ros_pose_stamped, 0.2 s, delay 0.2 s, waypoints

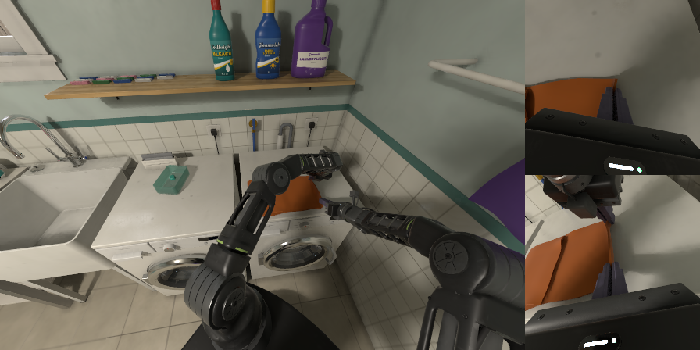R 641 134 881, 47 69 -56, 74 -65 -18, 4. L 759 249 880, 38 36 -85, 44 -88 -18, 4. Camera 39 50 1563, 58 43 -69, 60 -80 0
right_pose: {position: {x: 0.6415, y: 0.1339, z: 0.8809}, orientation: {x: -0.820, y: -0.324, z: -0.390, w: 0.266}}
right_gripper: {position: 0.0036}
left_pose: {position: {x: 0.7594, y: 0.2495, z: 0.8798}, orientation: {x: -0.942, y: -0.197, z: -0.230, w: 0.144}}
left_gripper: {position: 0.0037}

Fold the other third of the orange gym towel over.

right_pose: {position: {x: 0.6307, y: 0.1428, z: 0.9241}, orientation: {x: -0.822, y: -0.324, z: -0.388, w: 0.262}}
right_gripper: {position: 0.0003}
left_pose: {position: {x: 0.7511, y: 0.2610, z: 0.9248}, orientation: {x: -0.942, y: -0.197, z: -0.230, w: 0.143}}
left_gripper: {position: 0.0049}
